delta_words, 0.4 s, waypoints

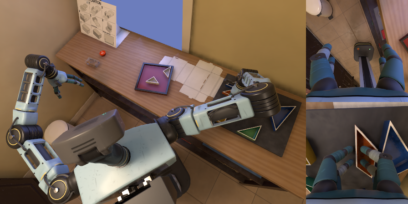R 348 926 430, 0 100 0, 56 0 83, 16, tips 19 -16 131, 19 16 131, -19 16 131, -19 -16 131. L -560 694 433, 0 100 0, 88 0 47, 112, tips 19 66 131, 19 -66 131, -19 -66 131, -19 66 131. Base. Camera 963, -13 90 42, 99 15 0

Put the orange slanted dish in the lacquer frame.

R right 0 tipaway 0 close 11t500507499i500496500m500494500r500506500 L right 0 tipaway 0 B500500500
